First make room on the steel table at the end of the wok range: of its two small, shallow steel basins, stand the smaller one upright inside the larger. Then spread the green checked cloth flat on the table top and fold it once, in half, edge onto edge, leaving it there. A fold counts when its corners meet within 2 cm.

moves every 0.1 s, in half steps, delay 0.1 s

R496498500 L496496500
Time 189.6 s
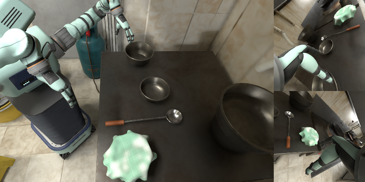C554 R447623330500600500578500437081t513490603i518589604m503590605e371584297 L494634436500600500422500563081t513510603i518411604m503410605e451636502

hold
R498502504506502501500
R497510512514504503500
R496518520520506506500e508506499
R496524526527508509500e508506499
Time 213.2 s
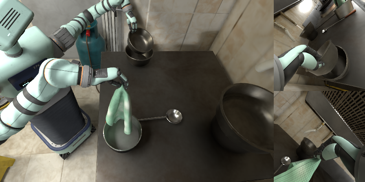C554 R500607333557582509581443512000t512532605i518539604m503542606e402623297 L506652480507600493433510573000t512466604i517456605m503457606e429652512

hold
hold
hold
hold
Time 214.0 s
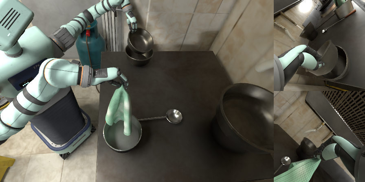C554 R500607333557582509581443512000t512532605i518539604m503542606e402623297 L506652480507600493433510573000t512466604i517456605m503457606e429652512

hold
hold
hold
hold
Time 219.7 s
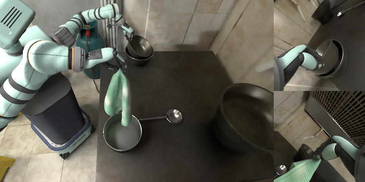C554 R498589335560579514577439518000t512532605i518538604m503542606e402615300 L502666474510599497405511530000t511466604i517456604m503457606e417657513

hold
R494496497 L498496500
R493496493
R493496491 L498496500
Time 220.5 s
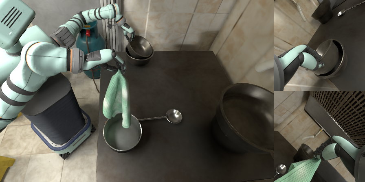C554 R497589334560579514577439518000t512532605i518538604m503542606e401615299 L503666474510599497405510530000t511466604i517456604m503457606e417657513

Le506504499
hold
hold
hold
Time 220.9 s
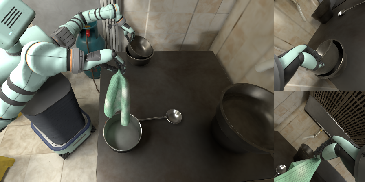C554 R497589334559579514577439518000t512532605i518538604m503542606e401615299 L503667474510599497405510530000t512466604i517456604m503457606e418657513

hold
R479498490498496500500 L494504497
R460500478498492502500 L494516497
R443500470500490502500 L494520495
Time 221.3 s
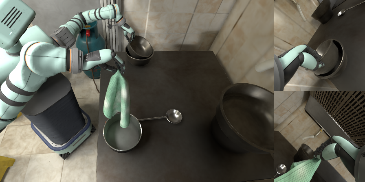C554 R496589333559579514577439519000t512532605i518538604m503542606e400616298 L503667474510599497405510530000t512466604i517457604m503457606e417658513

R431502463502488502500 L494522495
R425506461500484502500 L492524497
R425508463500484504500 L492524497e497524494
R427516465500484504500 L494518497e499524494
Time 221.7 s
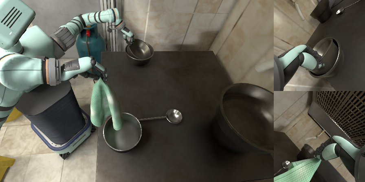C554 R482591326557580519576440526000t512532605i518538604m503542606e392620287 L502673473510599497405510530000t512466604i517457604m503457606e415662512

R431524465500484504500 L496514498
R437538470500486504500
R442548474500490504500
R450552479500492504500 L498496500
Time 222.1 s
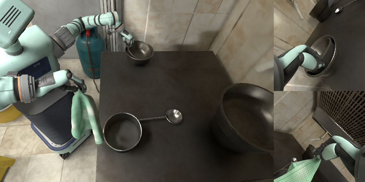C554 R468597319554581524574441534000t512532605i518538604m503542606e382628278 L501677472510599497405510530000t512466604i517457604m503458605e415665511

R459550484500492504500
R469542489
R475530492500496502500
R484514494
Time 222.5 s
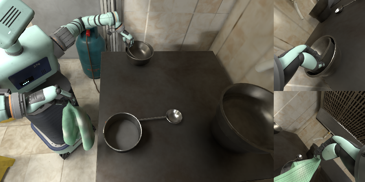C554 R459608315551582526573443537000t512532605i518538604m503542606e374637272 L502677472510599497405510530000t512466604i517457604m503458605e415665511

hold
hold
hold
R496498500500498500500
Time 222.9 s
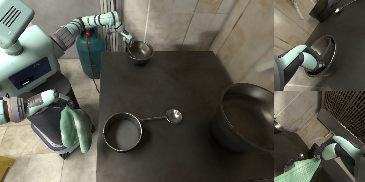C554 R458610314550582526573443538000t512532605i518538604m503542606e372638271 L502677472510599497405510530000t512466604i517457604m503458605e415665511

hold
hold
Lt501484494i499510495m501511494
Lt500498500i500501500m500501500
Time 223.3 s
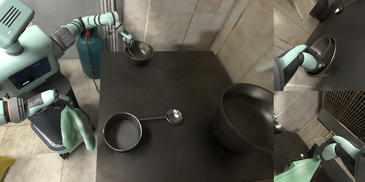C554 R458610314550582527573443539000t512532605i518538604m503542606e372639271 L502677472510599497405510530000t512466604i517457604m503458605e415665511

L498494500t500501500i500499500m500499500
L500492500t500501500i501498500m498499500
L500492498t500501499i500498499m499498499
L500490498t500501499i500497500m499497499
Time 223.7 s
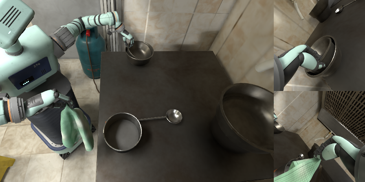C554 R458610314550582527573443539000t512532605i518538604m503542606e372639271 L502677472510599497405510530002t512470605i517455605m503456606e415665511

L500488500t500507499i500492500m500489499
L500482498t500514500i501486501m500488500
L499466494t500510500i501489501m501488500
L499446492
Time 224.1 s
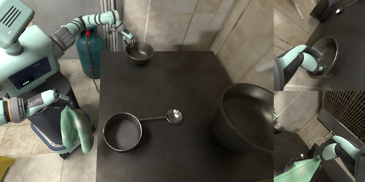C554 R458610314550582527573443539000t512532605i518538604m503542606e372639271 L502675472510599497405510530016t512476604i517447605m503447605e416663511

L499424486
L500406476500502500500
L502410458500508500500e548436499
L504424438500514500500e557446491
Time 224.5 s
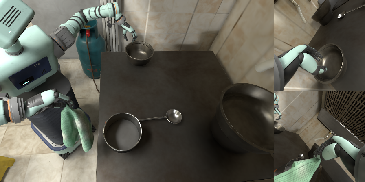C554 R458610314550582527573443539000t512532605i518538604m503542606e372639271 L503659469510599497405510530028t512481604i518441605m504441605e421651513

L508446418500520500500
L509466406500528500500
L509478402500530500500
L510482400498530498500
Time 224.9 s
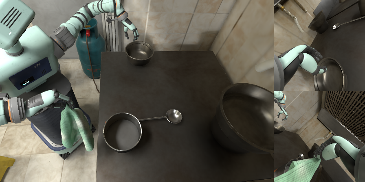C554 R458610314550582527573443539000t512532605i518538604m503542606e372639271 L505648452509600496411509544029t512482604i518441605m504440605e434640510

L510484398498530498500
L510484398498530500500
L509484402498528500500
L509486408498526498500
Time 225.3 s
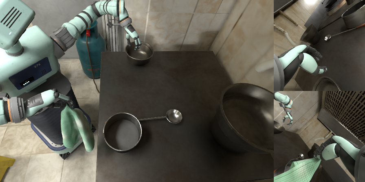C554 R458610314550582526573443539000t512532605i518538604m503542606e372639271 L508645430507600494423509563029t512482604i518441605m504440605e449633503

L508486414498526498500
L505486424498524500500
L502490454
L499496486498504498500
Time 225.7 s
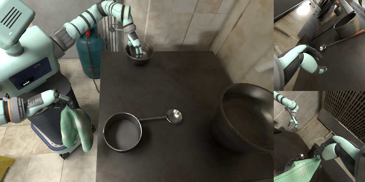C554 R458610314550582526573443539000t512532605i518538604m503542606e372639271 L510642411506600493437509577029t512482604i518441605m504440605e460625493

hold
hold
L498496500
hold
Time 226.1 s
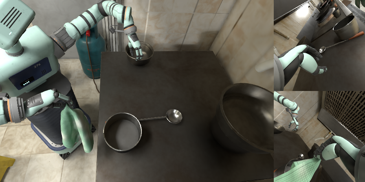C554 R458610314550582526573443539000t512532605i518538604m503542606e372639271 L511642409506599492438510578029t512482604i518441605m504440605e461624492

L500498502
L501498506500498500500
L505498511498496502500
L507502513496494504500e504514502
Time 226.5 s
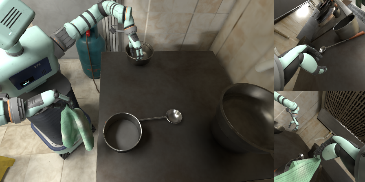C554 R458610314550582527573443539000t512532605i518538604m503542606e372639271 L511642409506599492438510577029t512482604i518441605m504440605e461624492

L511504515494494503500e506522503
L513506515493494505500e506524503
L515512513493494507500e506528503
L515516511491496507500e508532501
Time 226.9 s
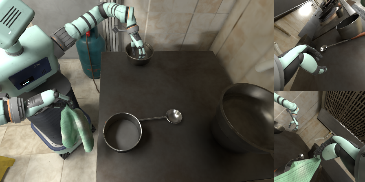C554 R458610314550582527573443539000t512532605i518538604m503542606e372639271 L514644412503599488434511574029t512482604i518441605m504440605e461629493

L516520506491496509500e512536497
L516524498491498511500e519536490
L513528487489500511500e523546486
Re502502500 L510530475489502513500e528546479
